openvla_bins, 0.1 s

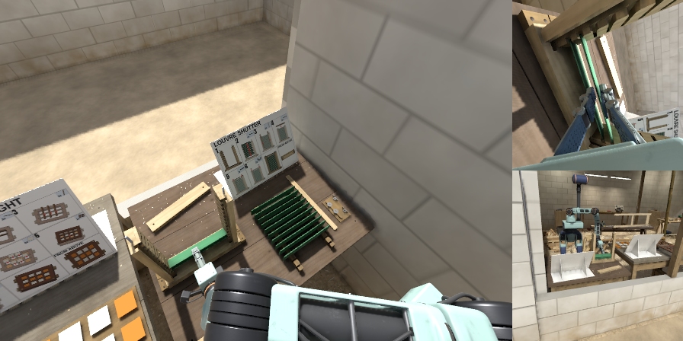R -215 306 831, -49 -27 83, -26 -86 -43, 12. Base. Camera 948, 1 -61 -79

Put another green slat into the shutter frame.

139 129 123 123 132 126 22 128 128 128
